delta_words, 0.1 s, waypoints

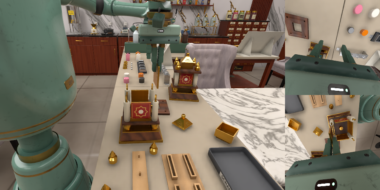R 46 139 475, 0 100 0, -99 0 -11, 4. L 35 185 859, 0 100 0, 0 0 100, 59. Base. Camera 386, 1 44 90, 100 -2 0

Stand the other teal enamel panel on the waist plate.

R left 7 down 6 away 12 ccw 2 close 2 L right 0 tipaway 0 B500500500
